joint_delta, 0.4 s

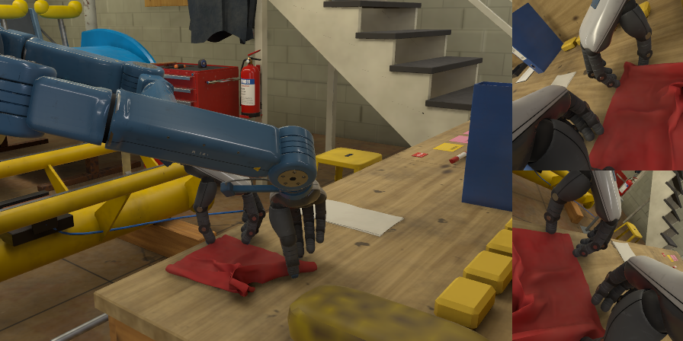R joints 86 48 -104 58 137 -61 -92, 856 -424 883, 13 2 -99, 13 99 3, 57, tips 21 27 177, 30 105 178, 6 105 178, -18 106 172, -39 109 155. L joints 76 -7 -93 75 40 -81 86, 736 -288 881, 1 0 -100, -100 3 -1, 57, tips 21 -27 176, 30 -105 178, 5 -106 178, -18 -106 173, -39 -109 155. Torso joints 381. Camera 681 -1382 1345, 10 96 -28, 99 -11 -1

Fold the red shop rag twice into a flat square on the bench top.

R496500503498505499494499t500500500i500500500m500500500l500499500 L509485503493507453551499t501499501i500499499m500500499r500500500l500500500 T498
